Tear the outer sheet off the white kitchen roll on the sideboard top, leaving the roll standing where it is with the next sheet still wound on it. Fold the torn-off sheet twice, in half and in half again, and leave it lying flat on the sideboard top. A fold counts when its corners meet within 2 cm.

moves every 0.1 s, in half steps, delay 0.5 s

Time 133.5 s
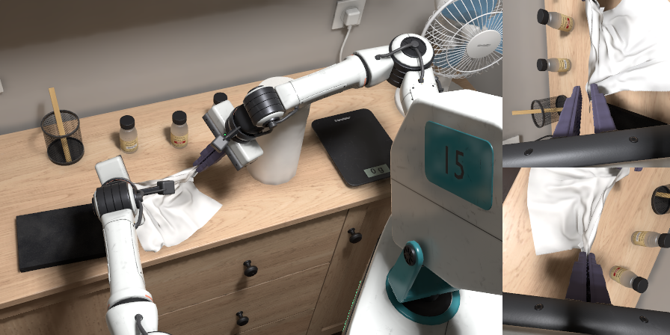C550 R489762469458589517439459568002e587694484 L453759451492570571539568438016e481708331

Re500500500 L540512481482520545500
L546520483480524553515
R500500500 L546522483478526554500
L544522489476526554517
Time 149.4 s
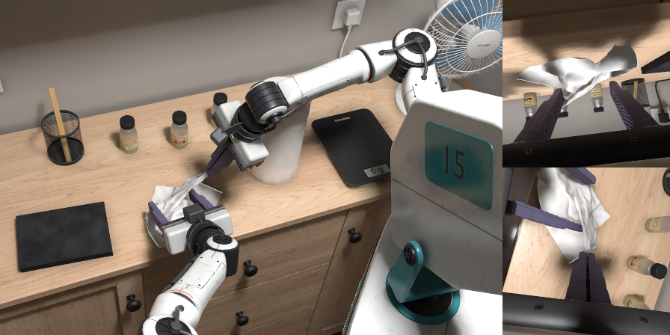C550 R496761464466593516450468580002e588691483 L478771449463547580409500458078e480710328

L504500484e500508477
Le500502494
hold
hold
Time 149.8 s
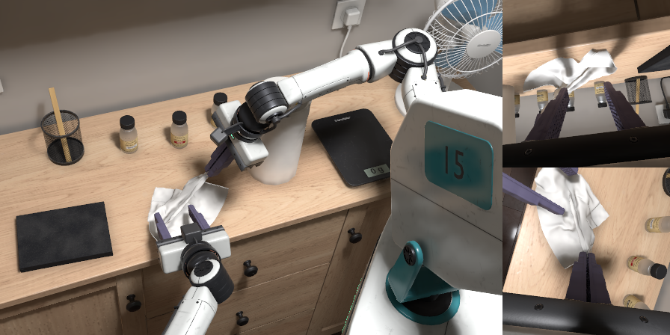C550 R496761464466593516450468580002e588691484 L479769440470544585406500467060e478731311

L508502508497496497496
L516504517493492496491
L526506527487486495500
L533508533484482492486
L537506534481482493500
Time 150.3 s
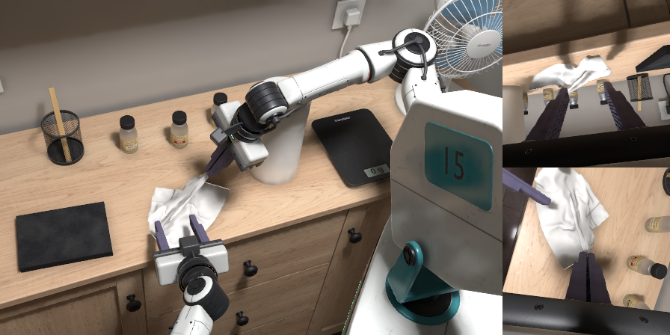C550 R496761464466593516450468580002e588691483 L479769435474543586404500471060e478733305

L535508532481482493500
L530512528485486494500
L523516522491490496500
L514520516495494497500
